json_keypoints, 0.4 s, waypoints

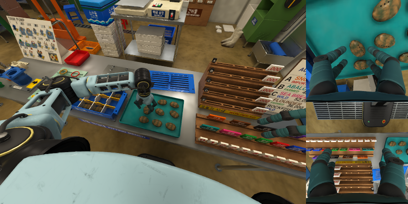R 283 -313 312, 0 0 -100, 0 100 0, 112, tips 19 -66 131, 19 66 131, -19 66 131, -19 -66 131. L 401 132 57, 0 0 -100, -22 -98 0, 48, tips 19 32 131, 19 -32 131, -19 -32 131, -19 32 131. Base. Camera 125 17 573, 52 14 -84, 25 -97 0
{"right": {"points": [283.7, -312.7, 432.2, 283.4, -378.6, 312.3, 283.4, -246.9, 312.2], "thumb": [18.6, -65.9, 131.1], "index": [18.6, 65.7, 131.2], "middle": [-18.6, 65.7, 131.2], "ring": [-18.6, -65.7, 131.2]}, "left": {"points": [401.4, 131.8, 177.2, 393.7, 98.7, 57.2, 408.5, 165.1, 57.2], "thumb": [18.7, 32.0, 130.9], "index": [18.6, -32.2, 131.0], "middle": [-18.6, -32.3, 131.1], "ring": [-18.6, 32.1, 131.3]}, "base": [0.0, 0.0, 0.000]}

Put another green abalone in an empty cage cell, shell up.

{"right": {"points": [283.9, -312.7, 432.2, 283.5, -378.6, 312.3, 283.5, -246.9, 312.1], "thumb": [18.6, -65.8, 131.2]}, "left": {"points": [401.2, 131.6, 175.2, 412.7, 99.7, 55.1, 390.5, 164.2, 55.2], "thumb": [18.9, 32.5, 130.9], "index": [18.6, -32.5, 131.0], "middle": [-18.6, -32.5, 131.1], "ring": [-18.6, 32.0, 131.4]}, "base": [0.2, -0.1, 0.000]}
